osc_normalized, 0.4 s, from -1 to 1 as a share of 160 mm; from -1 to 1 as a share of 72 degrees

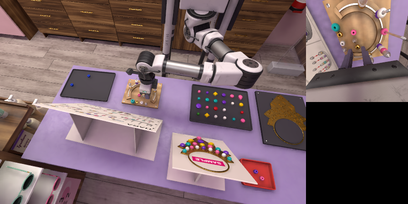R 566 -189 48, 0 0 -100, -100 0 0, 26. Base. Camera 975 -77 714, -48 -10 -87, -19 98 -1

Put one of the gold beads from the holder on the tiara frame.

[0.004, 0.005, -0.019, 0.000, 0.000, 0.000, 0.52, 0.000, 0.000, 0.000]
